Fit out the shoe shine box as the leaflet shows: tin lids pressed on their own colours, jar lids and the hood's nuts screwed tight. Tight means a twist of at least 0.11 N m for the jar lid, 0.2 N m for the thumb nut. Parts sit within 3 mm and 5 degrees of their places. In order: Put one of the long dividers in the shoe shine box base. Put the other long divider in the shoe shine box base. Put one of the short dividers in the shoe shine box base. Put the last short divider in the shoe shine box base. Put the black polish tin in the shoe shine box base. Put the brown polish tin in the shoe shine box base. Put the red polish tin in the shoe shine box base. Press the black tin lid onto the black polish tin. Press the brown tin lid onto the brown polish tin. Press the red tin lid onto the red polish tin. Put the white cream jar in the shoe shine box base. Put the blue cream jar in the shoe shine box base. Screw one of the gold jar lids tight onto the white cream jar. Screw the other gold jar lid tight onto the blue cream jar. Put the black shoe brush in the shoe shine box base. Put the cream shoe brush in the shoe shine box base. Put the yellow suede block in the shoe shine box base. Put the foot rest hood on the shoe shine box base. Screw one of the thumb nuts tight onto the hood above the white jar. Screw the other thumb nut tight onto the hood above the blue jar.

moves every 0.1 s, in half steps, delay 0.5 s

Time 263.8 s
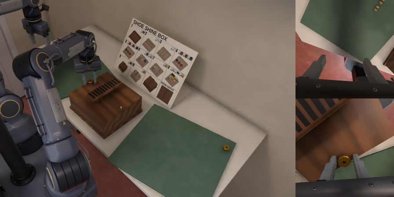C545 R444700477500600500415500448035e424619404 L384674508500600500590500457080e353602438

R501498499500388500500
R501498499500390500500
R500500497499390501500
R500498497500392500500e531496500
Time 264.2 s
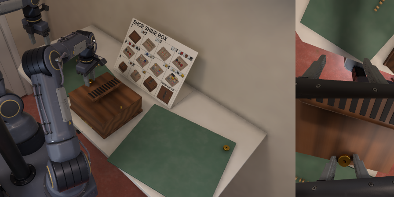C545 R444700477500600500471500404035e430617404 L384674508500600500590500457080e353602438

R501498496500388500500
R500498494500390500500
R501498496500388500500
R500500497500388500500
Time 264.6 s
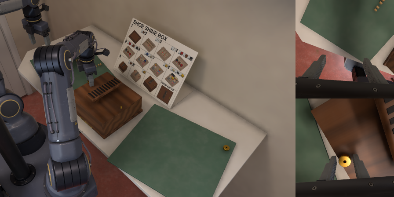C545 R444700477501600500552500415035e439614404 L384674508500600500590500457080e353601438

R500500497500388500500
R500498497500390500500
R499498499500390500500e527504505
R499498499500388500500
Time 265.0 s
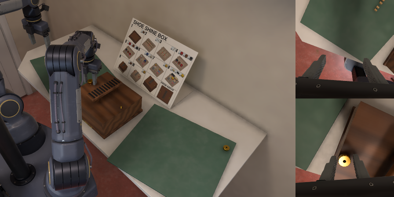C545 R444700477501600500598499483035e446613404 L384674508500600500590500457080e353601438

R497498497500390500500
R500498497500388500500
R500500497500390500500
R500500497500388500500
